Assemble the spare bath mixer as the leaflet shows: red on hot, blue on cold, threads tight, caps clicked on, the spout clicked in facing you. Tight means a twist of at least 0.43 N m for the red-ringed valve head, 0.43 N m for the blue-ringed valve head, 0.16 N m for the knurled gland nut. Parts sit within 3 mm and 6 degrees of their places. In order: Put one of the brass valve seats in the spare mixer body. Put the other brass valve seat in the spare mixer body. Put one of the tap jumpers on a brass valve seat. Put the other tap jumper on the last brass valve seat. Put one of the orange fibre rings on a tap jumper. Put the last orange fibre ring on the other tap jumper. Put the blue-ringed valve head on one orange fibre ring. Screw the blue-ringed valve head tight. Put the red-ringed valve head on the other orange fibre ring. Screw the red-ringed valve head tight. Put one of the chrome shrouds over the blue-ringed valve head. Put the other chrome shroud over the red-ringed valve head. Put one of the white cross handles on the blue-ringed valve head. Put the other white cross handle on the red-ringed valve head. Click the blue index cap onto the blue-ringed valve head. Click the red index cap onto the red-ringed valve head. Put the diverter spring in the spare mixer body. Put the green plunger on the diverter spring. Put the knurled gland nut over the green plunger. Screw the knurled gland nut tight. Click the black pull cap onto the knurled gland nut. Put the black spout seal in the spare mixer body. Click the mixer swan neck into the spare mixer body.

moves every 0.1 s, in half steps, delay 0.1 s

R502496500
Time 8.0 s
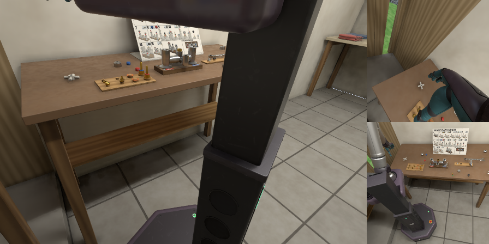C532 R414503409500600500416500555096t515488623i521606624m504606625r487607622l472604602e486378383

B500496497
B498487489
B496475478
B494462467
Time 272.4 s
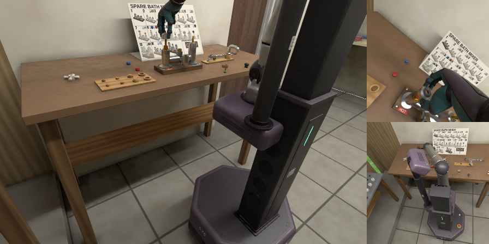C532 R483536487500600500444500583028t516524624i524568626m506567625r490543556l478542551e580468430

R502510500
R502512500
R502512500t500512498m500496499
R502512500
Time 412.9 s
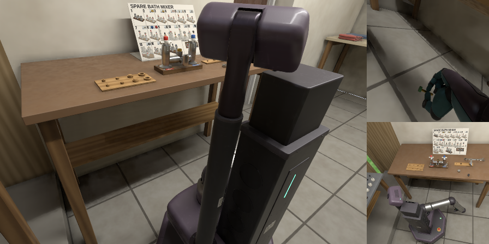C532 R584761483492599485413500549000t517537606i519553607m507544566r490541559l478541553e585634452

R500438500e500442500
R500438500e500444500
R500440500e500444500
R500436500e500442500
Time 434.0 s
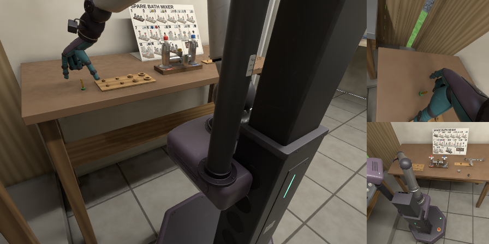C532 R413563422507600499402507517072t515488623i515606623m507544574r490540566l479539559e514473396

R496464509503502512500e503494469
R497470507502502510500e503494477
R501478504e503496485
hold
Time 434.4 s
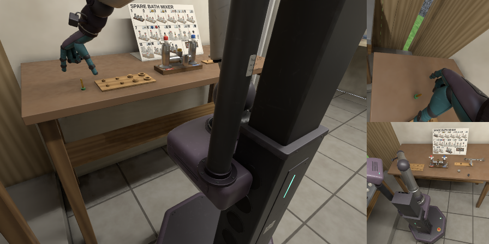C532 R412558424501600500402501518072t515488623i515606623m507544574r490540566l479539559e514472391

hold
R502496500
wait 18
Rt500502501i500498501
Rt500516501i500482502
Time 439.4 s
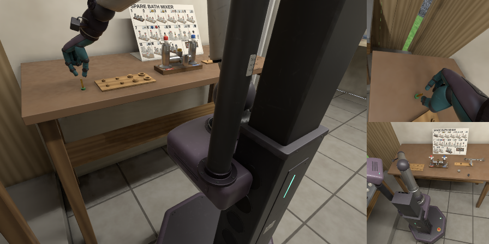C532 R412562424500600500402500518007t515530624i515563625m506544575r490540566l479539560e513472391

R502538500
R504524499
hold
hold
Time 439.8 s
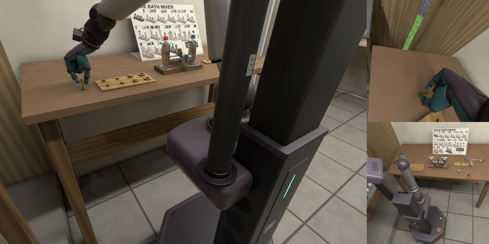C532 R412568424500600500402500518007t515530624i515563625m506544575r490540566l479539560e511473392

hold
hold
Rt500505500i501495500
hold
Rt500505500i501495500
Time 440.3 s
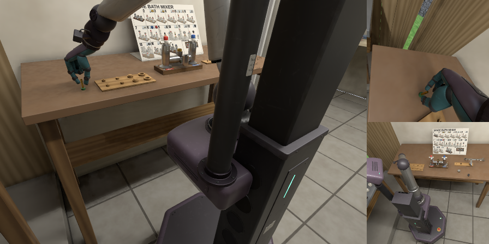C532 R412569424500600500402500518004t515533624i516561626m506544575r490540566l479539560e511473393

Rt500504500i501495500
Rt500504500i500495500
Rt500504500i500495500
Rt500501500
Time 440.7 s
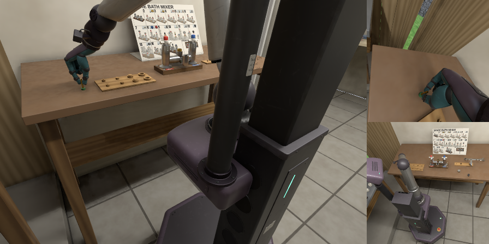C532 R412569424500600500402500518000t515537625i516556626m506544575r490540566l479539560e511473393

Rt500505498i501494498m500500499r500500499l500500499
Rt500507497i501492497m500500497r500500497l500500497
Ri501494497l501500497
Rt501509498i501492498m500500497r500500497
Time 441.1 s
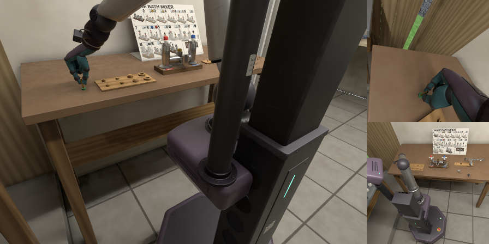C532 R412569424500600500402500518000t515537624i516554626m506544573r490540564l479539558e511473392

Rm500500497r500500497l501501498
Ri501491497m500500497l500500498
R502494500m500500497r500500497l500500498
R502492500m500500497r500500497l500500498
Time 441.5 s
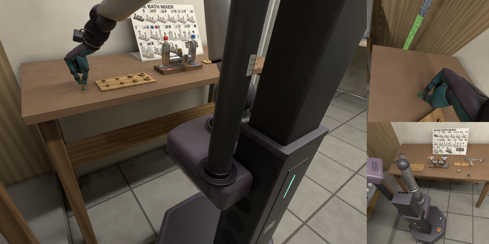C532 R412569424500600500402500518000t515538625i516554626m506544569r490540561l479540555e511473392

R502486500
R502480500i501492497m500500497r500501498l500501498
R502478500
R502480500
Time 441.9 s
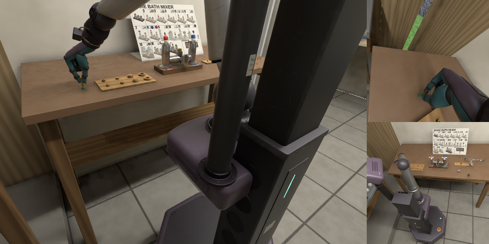C532 R412567424500600500402500518000t515538625i516554626m506544566r490540558l479540553e511473392

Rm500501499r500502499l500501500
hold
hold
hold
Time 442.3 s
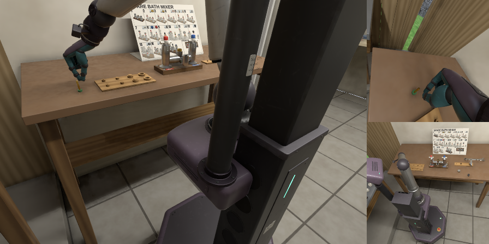C532 R412565424500600500402500518000t515540624i517551625m506545564r490542557l478541552e512473392

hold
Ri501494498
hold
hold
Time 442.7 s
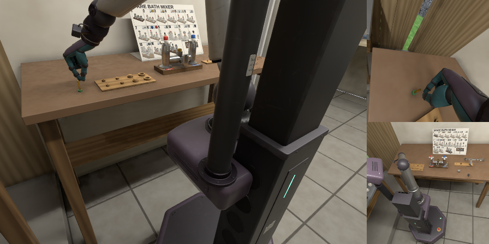C532 R412565424500600500402500518000t515540624i517551625m506545564r490542557l478541552e512473392

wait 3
Rt500504499i500498500
Rt500491502i499514503m500500502r499500501
Rt500475503i497531503m500498504r499499502l501499501
Rt499460502i498546500m500498508r500497504l500500502
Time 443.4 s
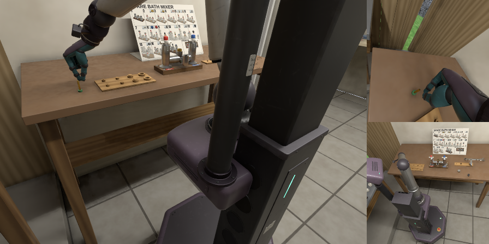C532 R412565424500600500402500518000t515540624i516554626m506545565r490542557l478541552e512473392

Rt501462499m500500504r500497505l501498505
Rt501472496i501519497m500500502l500499503
Rt501483496i501512497m500501503r500500502l500499502
Rm500500504r500500502l500500502
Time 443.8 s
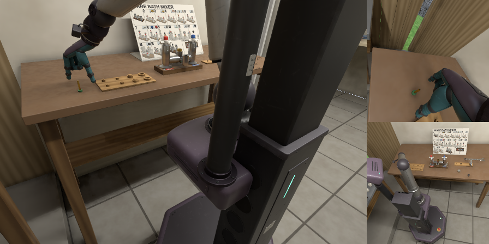C532 R412565424500600500402500518058t515497626i514597626m506544571r490539563l479540556e512473392

hold
Ri500503499r500500502
Rl500500501
R502494500t500504501i500495501r500501501l501500501
R503480495t500511501i500488501r500501501
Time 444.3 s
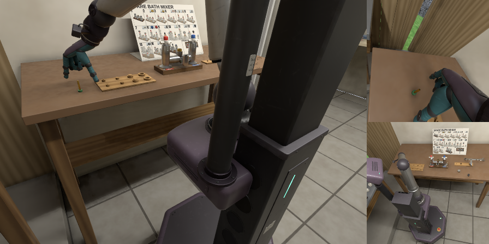C532 R412565424500600500402500518071t515488623i515605624m506544574r490539565l478539559e512473392

R502462489t500514501i500487501
R499454480t500512498i500488494
R499456471t499510493i500488486
R498468474t500512485i501488483
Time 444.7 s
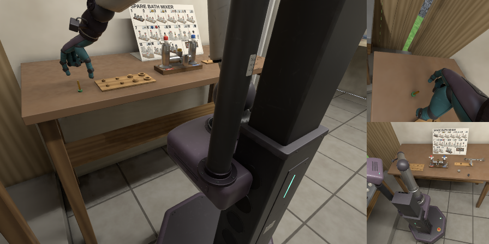C532 R411560422500600500402500518044t516505622i515585619m506544574r490540566l479540559e514472389

Rt500511485i501490488
Rt501512489i501490495
Rt501512495i501490499
Ri501488500
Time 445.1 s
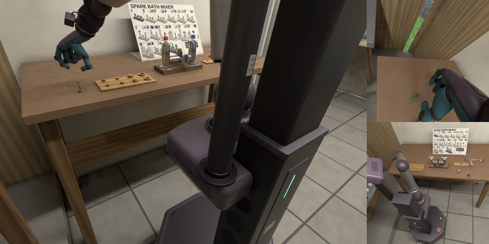C532 R411558420500600500402500518025t516518608i516573608m506544574r490540566l479540559e515472388

Rt501510499i500495500
Ri501495500
Ri501496500
Rt500498500i500498499
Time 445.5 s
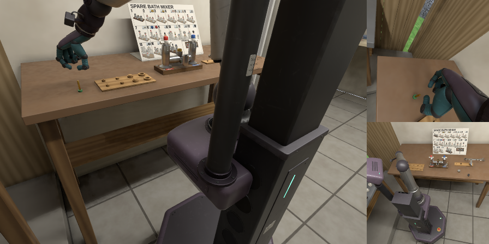C532 R411558420500600500402500518009t517529606i518565608m506544574r490540566l479540559e515472388

Rt500498499i500495498m500500498r500500498l500500499
Rt500502500i500499500m500500499r500501500l500499500
Rm500500501r500500501
Rt500502501m500500501r500500501l500500501
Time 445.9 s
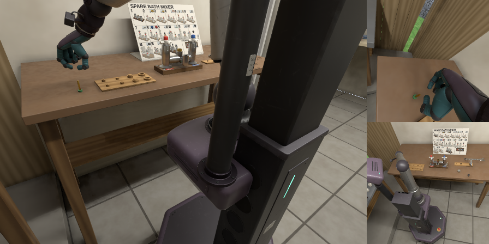C532 R411558420500600500402500518007t517530606i518561607m506544573r490540565l479539559e515472388

Rt501499500
Rt500501499i500498499
R502508500t500502500i499500500
R502526500t500502500
R502544501i500501500
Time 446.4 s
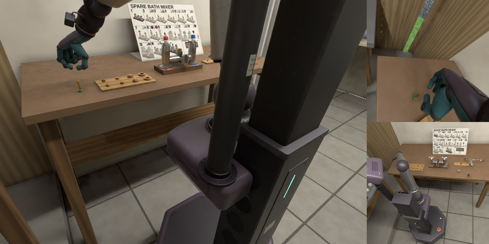C532 R411559420500600500402500518005t517532606i518561608m506543574r490540566l479539560e514472389

R502552501
R504546499
R504536499
R504522499500500502500
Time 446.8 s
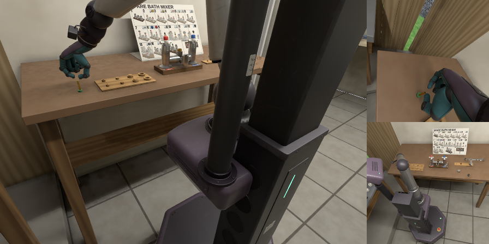C532 R411567420500600500402500518005t518533606i518562607m506543574r490540566l479539560e512473390

hold
hold
R502498500
hold
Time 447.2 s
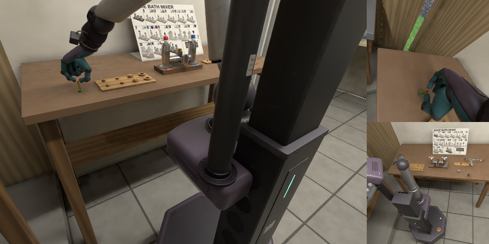C532 R411569420500600500402500518005t518533606i518562607m506543574r490540566l479539560e511473391

hold
Rt500504500i500496500
hold
Rt500504500i500496500
Ri501495500
hold
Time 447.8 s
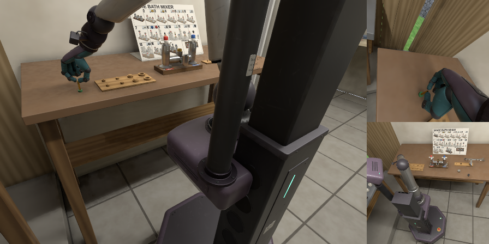C532 R411569420500600500402500518000t518536606i518558608m506543574r490540566l479539560e511473391

Rt500501500i501495500
Rt500496500i500495500
Rt500500499i500499499r500500499l500500499
Rt500503498i500498498m500500497r500500497l500500497
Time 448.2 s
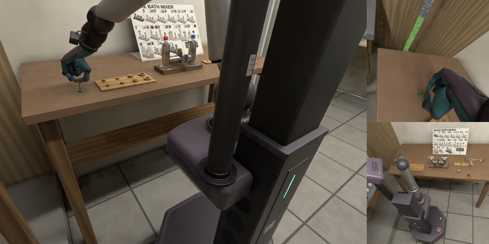C532 R411569420500600500402500518000t518535607i519553608m506543574r490540566l479539560e511473391

Ri500500499
Rt500504498i500498499m500500497r500500497
Rm500500497r500500497l501501498
Rm500500497l501501498
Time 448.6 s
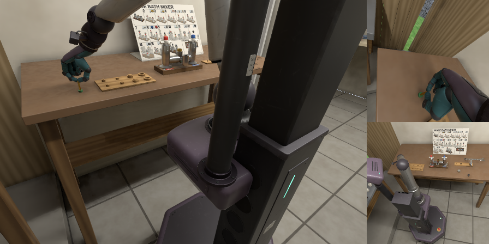C532 R411569420500600500402500518000t517537606i519553607m506544571r490540563l479539557e511473391

Rt500502500i500498500m500500497r500500497l501501498
Ri500499500m500500497r500501498l500500498
Rl500500499
Rm500501500
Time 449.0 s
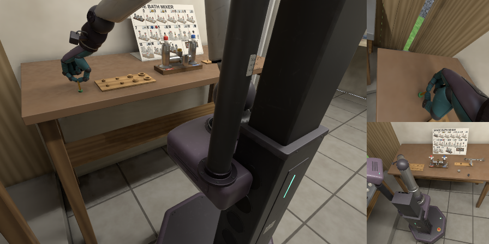C532 R411569420500600500402500518000t517537606i519553607m507544567r490541560l479540554e511473391

R502494500m500500501
R502490500
R502486500
R502482500i501498499r500500501l500500501
R502482500
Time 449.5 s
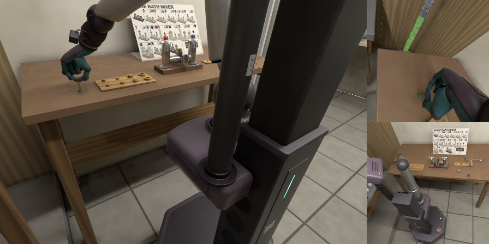C532 R411568420500600500402500518000t517537606i519553608m507544568r490541560l479540554e511473391

R504484499i500498499
Rt501502499
hold
hold
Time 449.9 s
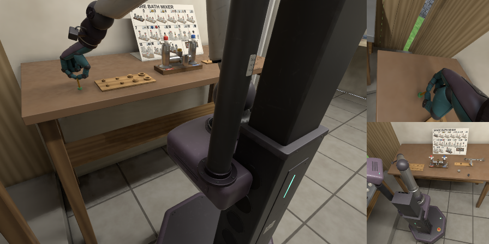C532 R411566420500600500402500518000t518537606i519553608m507544568r490541561l478540555e512473390

R502486501
R504476501
R512464506
R523454511
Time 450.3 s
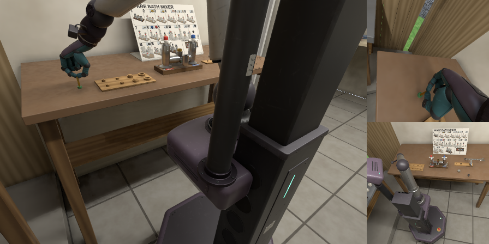C532 R411564420500600500402500518000t518537606i519553608m507544568r490541561l478540555e513472390

R539446520
R556442528
R575442538
R591442549
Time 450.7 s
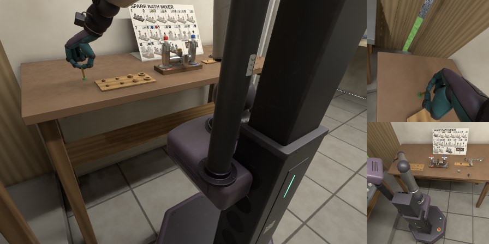C532 R417557423499600500402499518000t518537606i519553608m507544568r490541561l478540555e518471388

R609444561
R621444570
R633448578
R638450583
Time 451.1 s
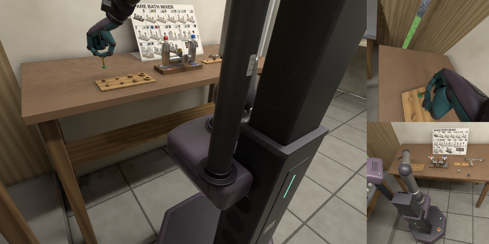C532 R434548433499600500402499518000t518537606i519553608m507544568r490541561l478540555e530468385

R643454586
R645458592t500503499
R643462594i501497499r500501499l500500499
R642466598t500503498m500500499
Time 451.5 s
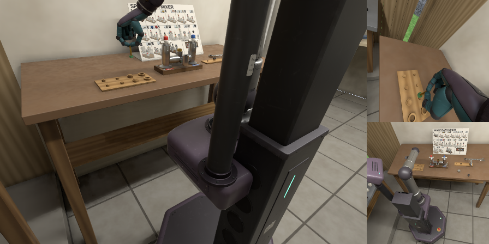C532 R456542447499600500402499518000t518538606i519553608m507544568r490541561l478540555e537468379

R641470601t500504498i501496498m500501498r499501498l500501498
R639474605
R635478610m500501498r500500498
R630484616m500500499
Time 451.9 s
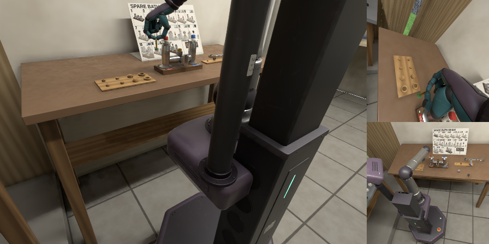C532 R478538463499600500402499518000t517538606i519553608m507545566r490542559l478541553e537468380

R619494624t500502499i500497499m500499500r501500500
R606502629m500499502r500500501l501499501
R577514626r500500502e461526614
R546522617m500500502l501499502
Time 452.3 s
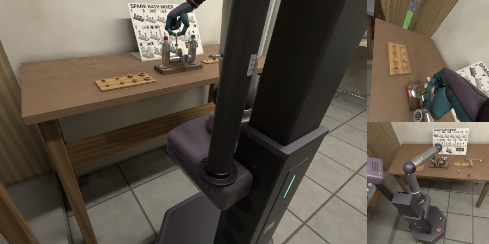C532 R496537483499600500402499518000t517537607i519553608m507544566r490542559l479541553e531469393

R515524591
R495522565
R490512537t501504498i501497498
hold
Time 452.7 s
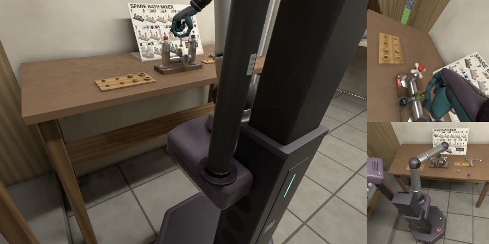C532 R499541498500600500402500518000t517537607i519553608m507544567r490542560l479540555e527474409

Rt501503499
R500498500
hold
hold
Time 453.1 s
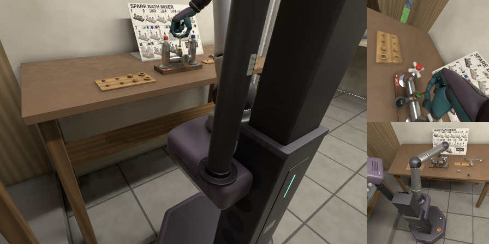C532 R498542499500600500402500518000t518537607i519553608m507544568r490542560l479540555e526475411

hold
hold
R500498498
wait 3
R500498502
R500502502
R500506502
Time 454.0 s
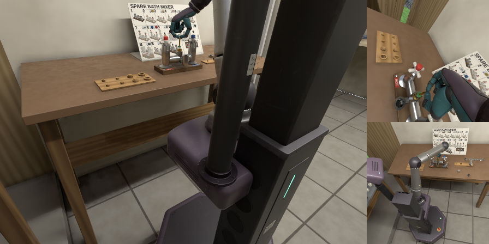C532 R498542499500600500402500518000t518537607i519553608m507544568r490542560l479540555e526475411

R500508500
R500510500
R500510500
R501512498
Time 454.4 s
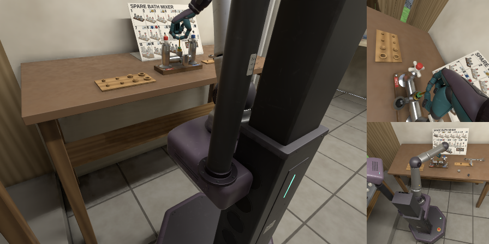C532 R498544499500600500402500518000t518537607i519553608m507544568r490542560l479540555e526475412

R501510498
R501508498
R502506500
R502504500
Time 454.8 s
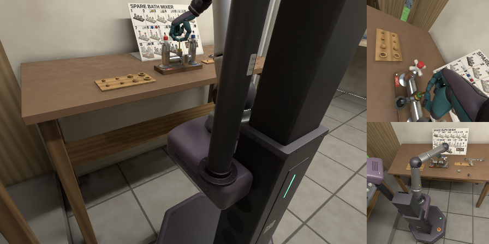C532 R498546499500600500402500518000t518537607i519553608m507544568r490542560l479540555e526475412

R502504500
R501496498
hold
hold
